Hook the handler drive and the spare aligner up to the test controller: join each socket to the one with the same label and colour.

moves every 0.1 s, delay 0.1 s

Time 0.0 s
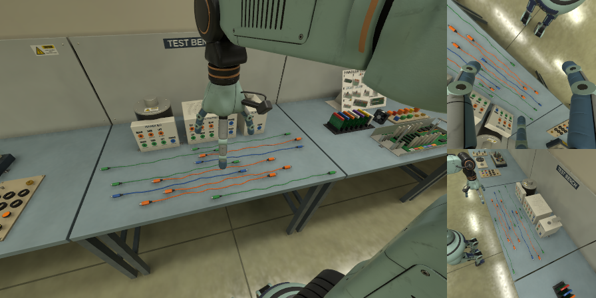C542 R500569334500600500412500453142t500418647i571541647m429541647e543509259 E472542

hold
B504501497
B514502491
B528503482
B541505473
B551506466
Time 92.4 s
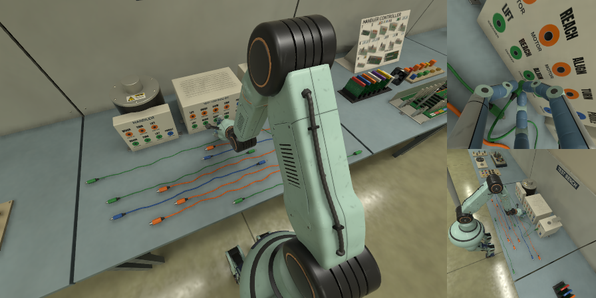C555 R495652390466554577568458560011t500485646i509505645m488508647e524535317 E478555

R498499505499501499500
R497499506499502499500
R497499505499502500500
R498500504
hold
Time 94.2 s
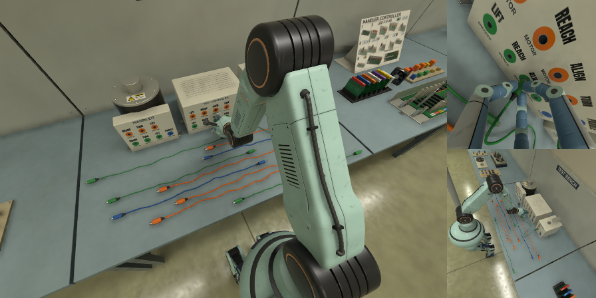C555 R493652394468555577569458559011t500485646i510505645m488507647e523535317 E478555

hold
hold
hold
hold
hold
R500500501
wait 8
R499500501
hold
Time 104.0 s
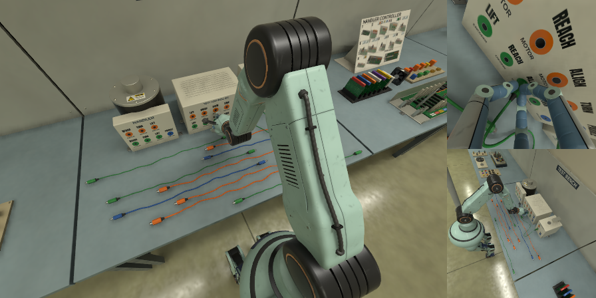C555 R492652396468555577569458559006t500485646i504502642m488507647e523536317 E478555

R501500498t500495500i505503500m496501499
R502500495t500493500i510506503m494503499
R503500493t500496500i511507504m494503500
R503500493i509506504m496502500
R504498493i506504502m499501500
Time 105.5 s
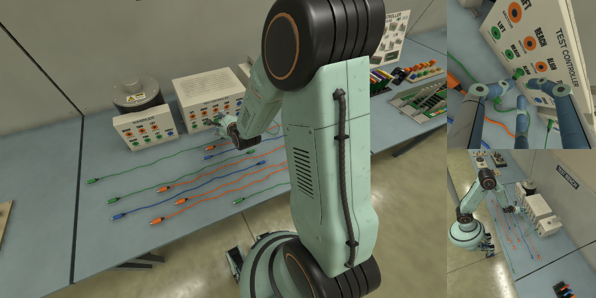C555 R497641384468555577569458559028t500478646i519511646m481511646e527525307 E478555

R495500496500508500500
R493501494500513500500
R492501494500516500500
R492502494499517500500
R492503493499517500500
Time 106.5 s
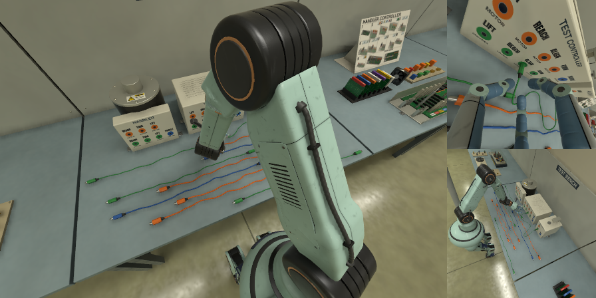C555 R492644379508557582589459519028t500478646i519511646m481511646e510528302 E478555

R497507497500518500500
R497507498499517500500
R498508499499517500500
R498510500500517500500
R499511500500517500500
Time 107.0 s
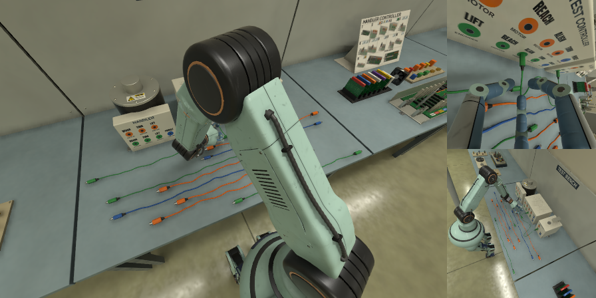C555 R491648377534557574591459490028t500478646i519511646m481511646e501535304 E478555

R500513501500517500500
R501515502500517500500
R501518503500517500500
R501518503500516500500
R502515503500513500500
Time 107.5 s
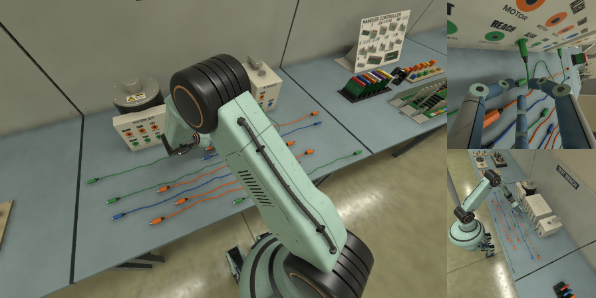C555 R492655378556558560583459462028t500478646i519511646m481511646e494547309 E478555

R502510502500509500500
R501505501
R500501500500501500500
hold
R500500500
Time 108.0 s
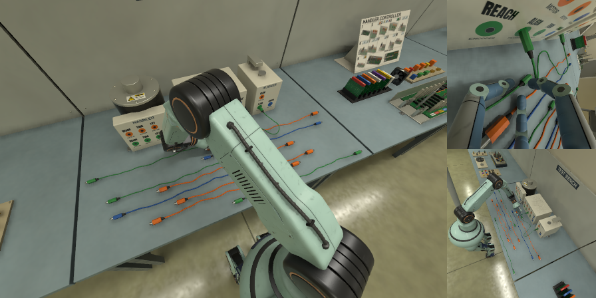C555 R492660378564558551576459450028t500478646i519511646m481511646e491554312 E478555

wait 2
R503503502500502500500
R506505504500505499500
R509504505500504499500
R511502506500502500500
R511500506m499500501
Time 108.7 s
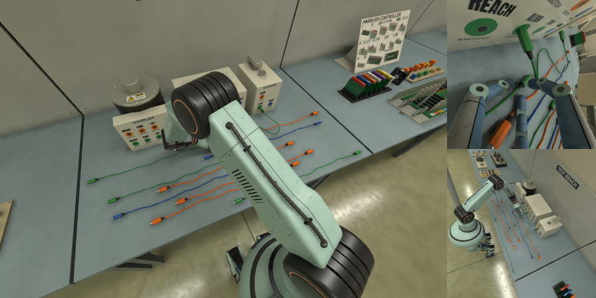C555 R495662379567557548574458447027t500478646i519511646m481511646e491556314 E478555

R511500507m499500501
R510501506
R508501504
R504502502
hold
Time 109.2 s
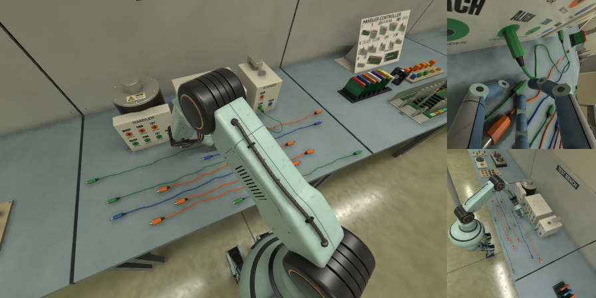C555 R500662382567557547573458446027t500478646i519510646m482511646e494556316 E478555

R500502501
Rm498500501
hold
Rt500499501m497500501
hold
Rt500498501
Rm497500501
hold
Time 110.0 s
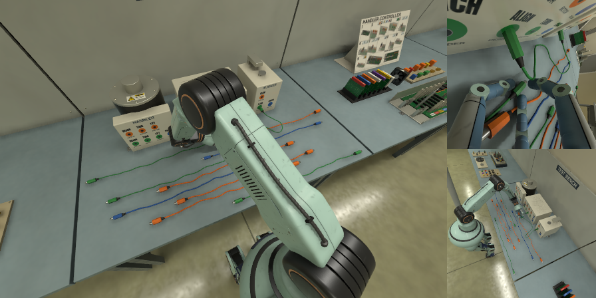C555 R500662383567557547573459446026t500479646i518511646m482511647e494556316 E478555

Rt500504501i496498501m503497501
Rt500504500i492495500m504497500
Rt500505500i496498500m504496500
Rt500506499i495497499m505496499
Rt500501499i499499499m501498499
R500501500t500503498i495497498m505496497
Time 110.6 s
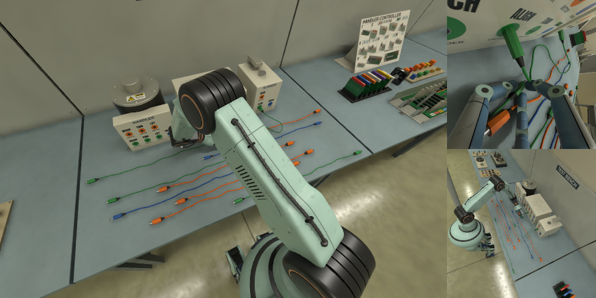C555 R500662382567557547573458446015t500485647i512507646m486509647e494556316 E478555

hold
Rt500503499i496498499
R500501500
R500501500500501500500
hold
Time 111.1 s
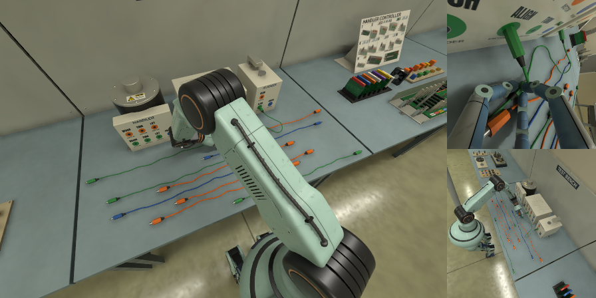C555 R500663382567557547573458446010t500485646i508505645m489509646e494556316 E478555

Rm502496499
hold
hold
hold
hold
R500491500t500506498i496498498m506494497
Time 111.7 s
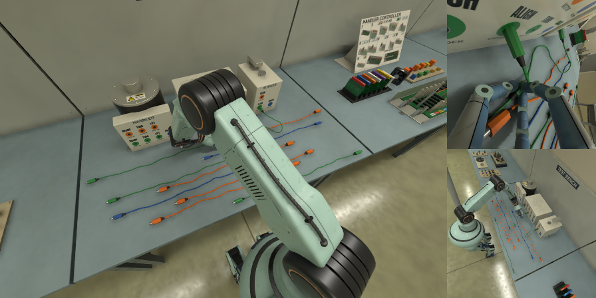C555 R500663382567557547573458446010t500485646i508504645m489509646e494556316 E478555

R499482500500499500500t500507497i495497497m507493496
R500483500501494500500i495497497m508493496
R502489500501489500500t500507497
R503493499500486500500
R504495500500485500500
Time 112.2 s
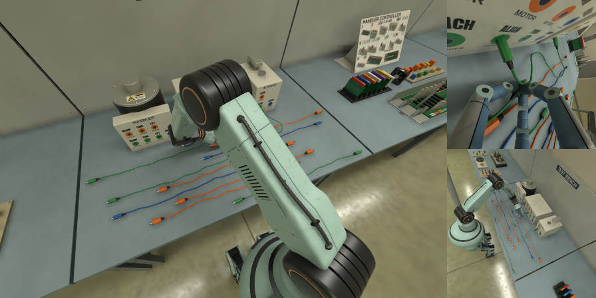C555 R500656382563557553578459452006t500486646i504503643m490509646e496550314 E478555

R505496501500484500500t500505498i500499500m504494497
R507497501500484500500
R508498501500485500500
R508498501500485501500
R507498502500484501500
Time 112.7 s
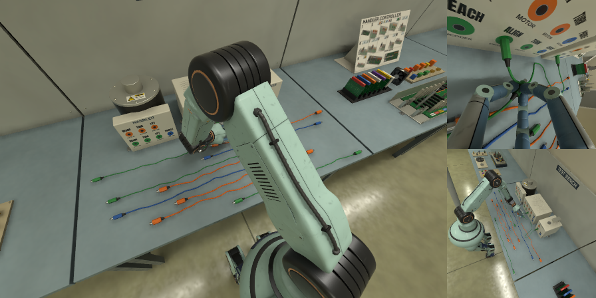C555 R503654383545557569588459476006t500486646i505503643m490509646e502541311 E478555

R507499502500484500500
R507499501500484500500
R506499501500484500500
R505499502500484500500
R505499503500484500500
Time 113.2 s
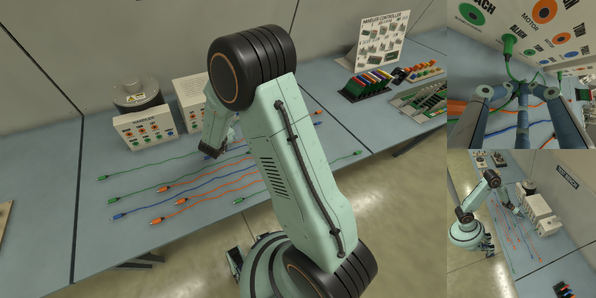C555 R506653384523557579591459503006t500486646i505503643m491509646e510536311 E478555

R504499504500485500500t500506497i498499499m505493496
R504499506500484500500t500506498i499500500m504494497
R504499507500484500500t500505498
R504499507499484500500t500506497i499499499m505494497
R503499509499484500500t500507497i497499498m506493496
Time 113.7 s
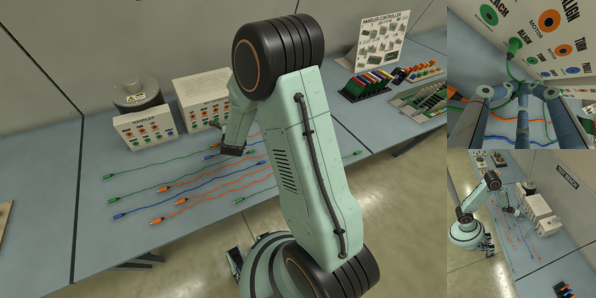C555 R507653387499557582586459530006t500486646i505502643m491509646e519534314 E478555

R503499510500484500500t500506498i498499499m505494497
R502499510500484501500t500506497m506493496
R501498510500484501500t500507497i497499499m507493496
R501499511500484500500
R501500511500485500500
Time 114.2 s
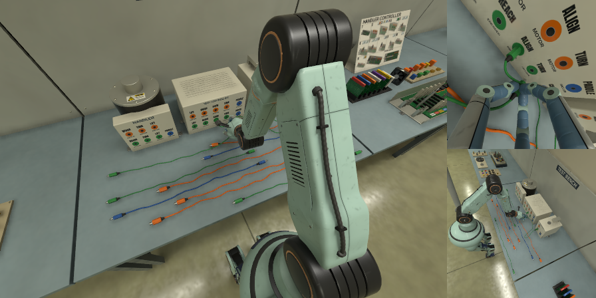C555 R508652392475558578574459554004t500487646i504502643m491509646e529533317 E478555

R501500509500488500500t500507497
R501500506500491500500
R501500503500495500500t500506497i499499499m506493496
R500500501t500505498i500501500m504494497
hold
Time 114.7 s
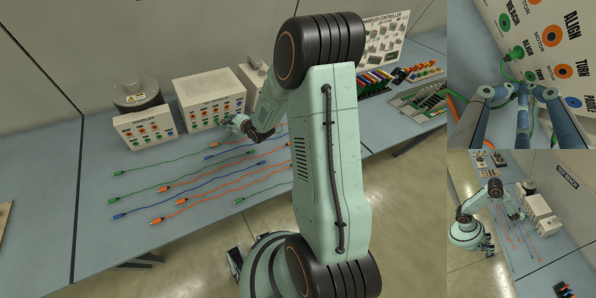C555 R508652396460558571561459567004t500487646i504502643m491509646e535535320 E478555

hold
Rt500504498i501501501m503495498
Rt500503499i502501502m502495499
hold
Ri501501501
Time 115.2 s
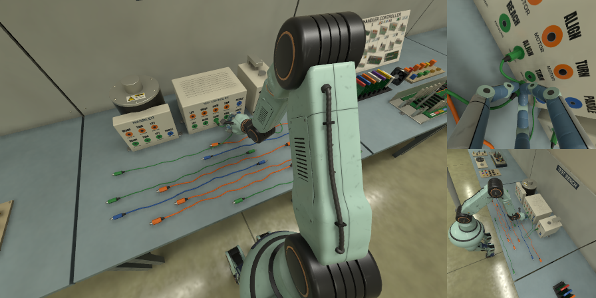C555 R508652396460558571561459567005t500487647i505503644m491508646e535535320 E478555

Rt500504498
hold
R499499502500502500500
R497498505500504500500
R496498506500505500500
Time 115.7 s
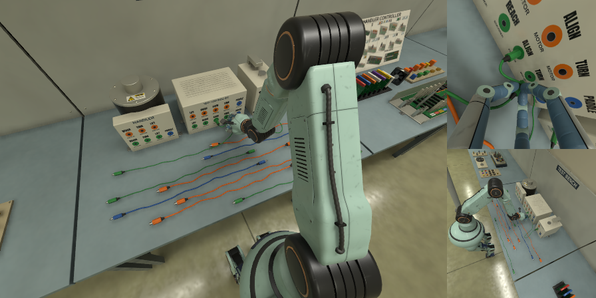C555 R508652396461558572562459567006t500486647i505503645m491508647e535535320 E478555

R496498506500505499500
R497498504
R498499502
R500500502500501500500
hold
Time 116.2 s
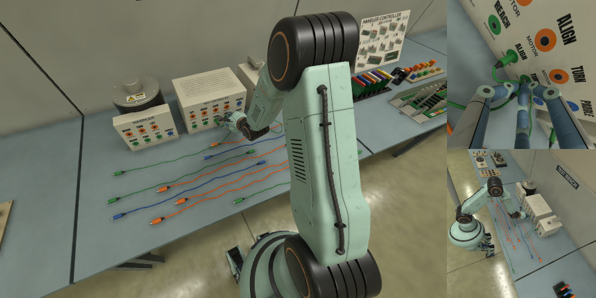C555 R506651399466558574566459563006t500486646i505503645m490508647e532535319 E478555

R499500502
hold
Rt500505498i499499499m504496497
Ri498499499m505495497
Rt500506498i497498499m506495497
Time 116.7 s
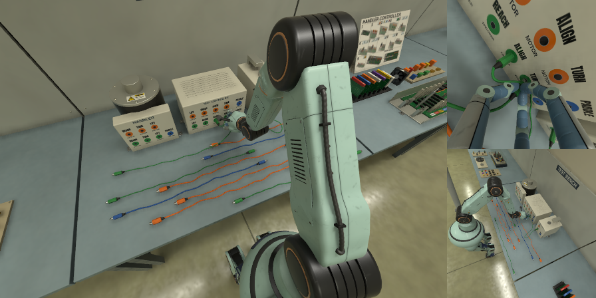C555 R506651399467558574566459562005t500487646i505503644m490508646e532535319 E478555

Rt500508497i496497498m508493496
hold
R499500502t500506497i498499499m506494496
Rt500505498i500501500m505495497
Rt500504499i502501501m503496498
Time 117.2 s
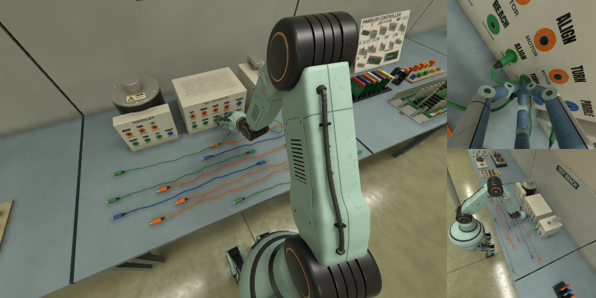C555 R506651399467558574566459562003t500487646i503501644m491508647e532535319 E478555

Rt500503499i503502501m502496498
Rt500503499i503502502m502497499
Rt500502499m501497499
R500501500i502501501
R501501499
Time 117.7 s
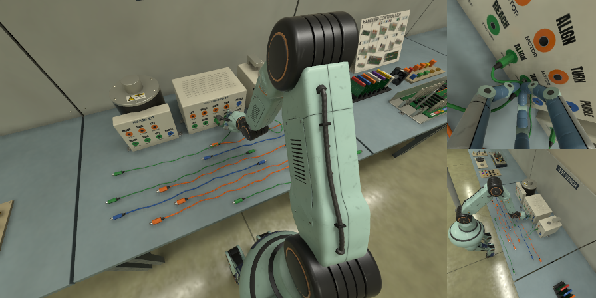C555 R506651399467558574566459562006t500487647i506504645m490508647e532535319 E478555

R501499499
R501498499
R500499499m501498499
hold
hold
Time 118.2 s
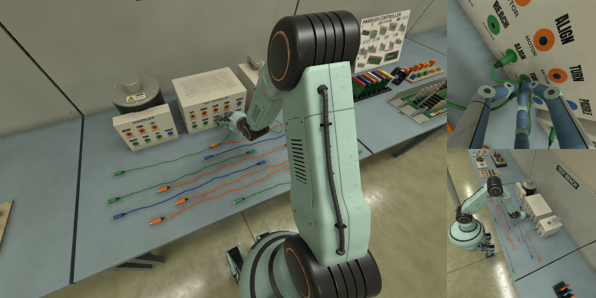C555 R506651398467558574566459562007t500486647i507504646m490508647e532534319 E478555

hold
hold
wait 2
R500499500
R499498501
hold
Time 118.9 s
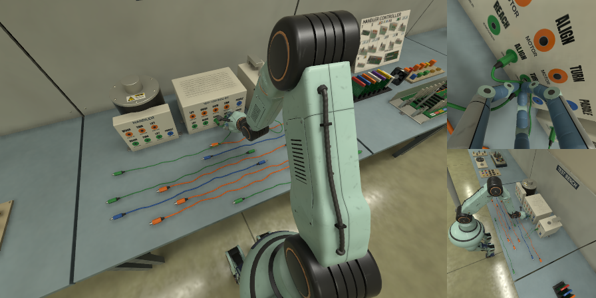C555 R506651398467558574566459562007t500487647i507504646m489508647e532534319 E478555

R499500501
R499500501
R499500502
hold
hold
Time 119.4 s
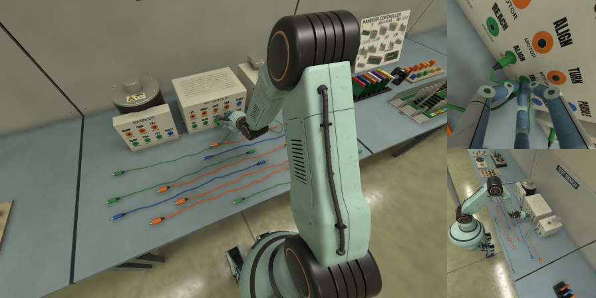C555 R506651399467558574566459562007t500487647i507504646m489508647e532534319 E478555

R500500501m502497499
hold
R500500501
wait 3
Rm502498499
hold
hold
Rt500505498i497498499m506496498
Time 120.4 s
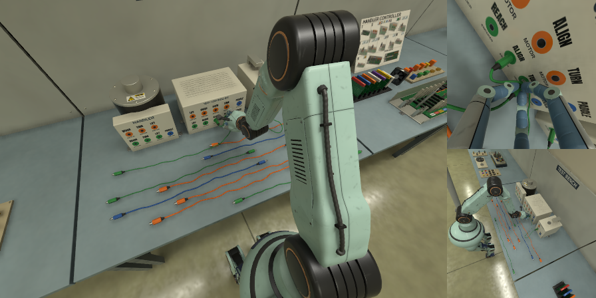C555 R506651399467558574566459562007t500486647i507504646m489507647e532534319 E478555

R499500502t500506498i496498498m506496497
Rm507496497
hold
R500501502
Ri499499499m505496497
R499501502t500504498i500499500
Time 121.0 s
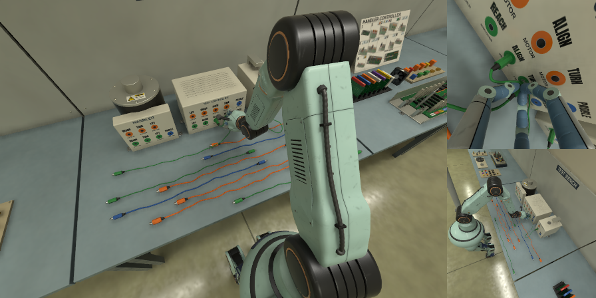C555 R506651399467558574566459562005t500487647i505503645m490507647e532534319 E478555

Rm504496498
hold
hold
Ri499499499m505496497
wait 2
R499501502t500507497i496497498m508494496
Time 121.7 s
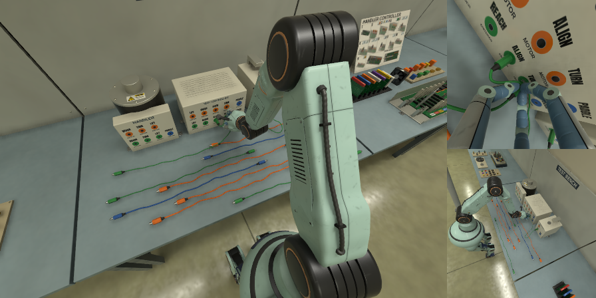C555 R505651400467558574566459562005t500487647i505503645m489507647e532534319 E478555

Rt500508496i495497497m509494495
R499501503
hold
R498501503
hold
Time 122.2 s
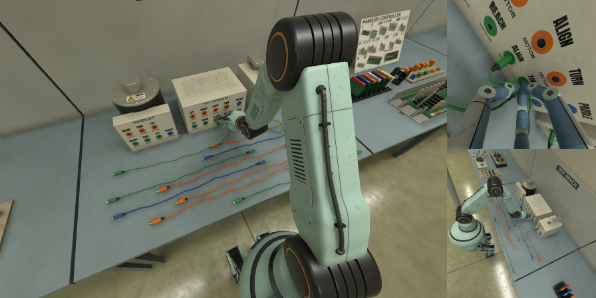C555 R505651400467558574566459562004t500488646i503503644m489507647e532535319 E478555

hold
R499501502t500505498
hold
hold
hold
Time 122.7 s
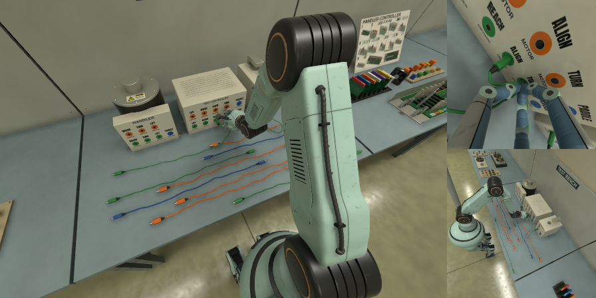C555 R505651401467558574566459562000t500491645i503503644m491506646e532535319 E478555

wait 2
R500500500
R500498499t500504498
R500498498t500500499i502500500m503497497
R501499497t500492501i510505502m495502500
R501499497t500487501i515509503m489506501
R501500497t500487502i514509503m488507502
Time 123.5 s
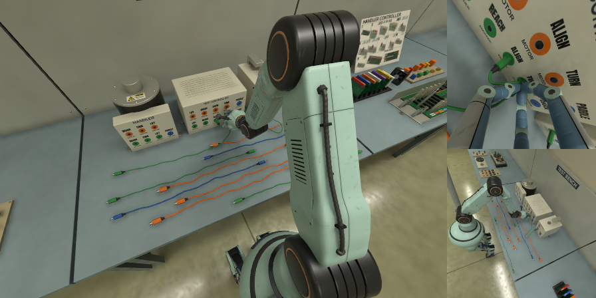C555 R505650400467558574566459562006t500487646i508504644m490505645e532534319 E478555

R501501497t500489501
R501502497
R501502497t500495500i501501500
R501502497
R501501498t500499500
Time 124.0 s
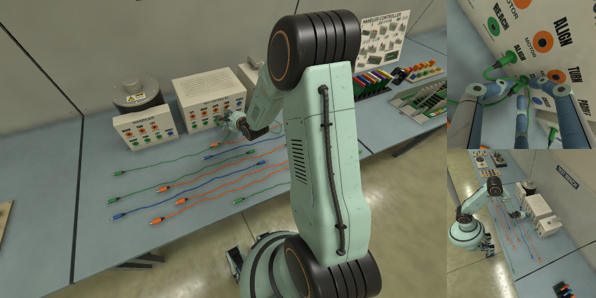C555 R506651398467558574566459562032t500474647i520512647m480511647e532534318 E478555

hold
Rt500501500
Rt500502501
hold
Rt500502500
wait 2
R499503500504500503500
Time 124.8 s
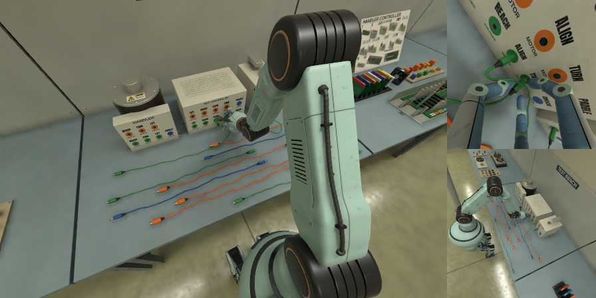C555 R506651398467558574566459562030t500477647i520512647m480512647e532534318 E478555

R499505500509501505500
R500506500511501505500
R500505500512501505500
R500506499512501505500
R500506499512501505500
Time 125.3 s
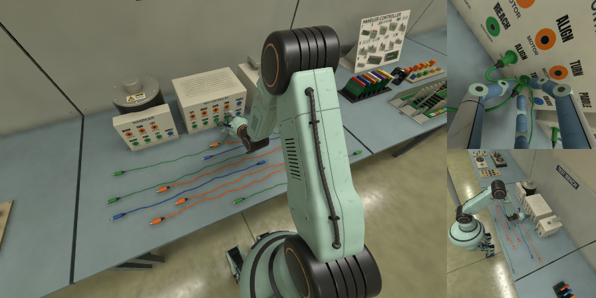C555 R506653398463542583571455554030t500477646i520512647m480512647e531541324 E478555

R499507500512502505500
R499507500511502505500
R499504500507501503500
hold
hold
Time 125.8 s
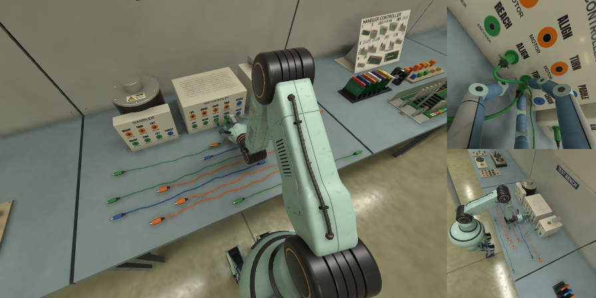C555 R506655398463525590575451544030t500477647i520512647m480512647e529553332 E478555

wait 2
Rt500505500i495497500m505497500
R501501501
Rt500505500m505497500
Rt500505500i495497500m505497500
Rt500505500i495497500m505497500
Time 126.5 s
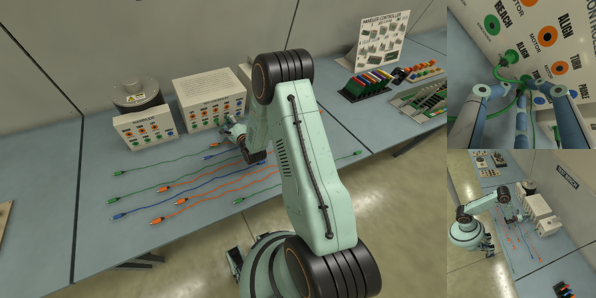C555 R506655398463524590575451544020t500482647i515509647m484509647e529553332 E478555

Rt500505500i495497500m505497500
Rt500505500i494497499m505497499
Rt500502499i496497498m504498498
Rt500506497i491494495m509495495
Rt500507497i490494495m510494495
Rt500507497
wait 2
R500499500t500511494i485491491m515491491
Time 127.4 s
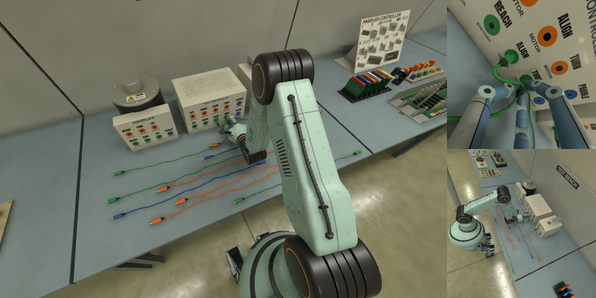C555 R506655398463524590575451544011t500487647i512507647m488507647e529553332 E478555

R500498501t500517491i477487485m523487485
R499499502t500520489i474485482m526485482
R499500502
R499501503i475486482m526486482
R498501504
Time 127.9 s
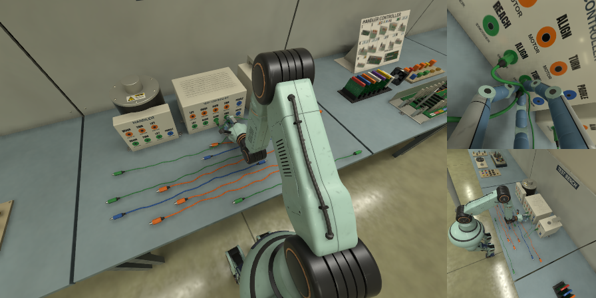C555 R506655398463524590575451544009t500488646i510505647m489506647e529553332 E478555

hold
R498501505
R497501506
hold
R497501507
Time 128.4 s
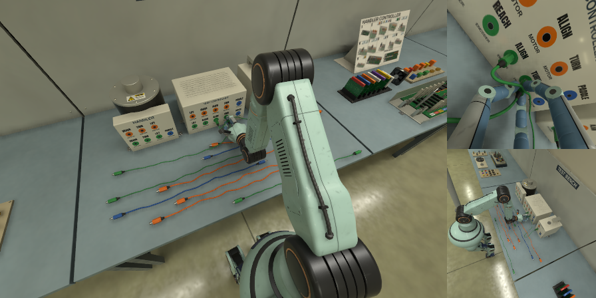C555 R505655399463524590575451544008t500488646i510505647m489506647e529553333 E478555

R496501508
R496501509
R496501509
R496501509
hold
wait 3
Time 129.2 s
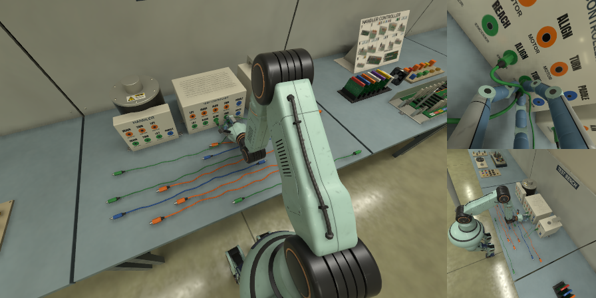C555 R505655400463524590575452544008t500488646i510505646m488506647e528553333 E478555

R496500509
R496499508
R497499508
R497499507
R497499507
R497499507
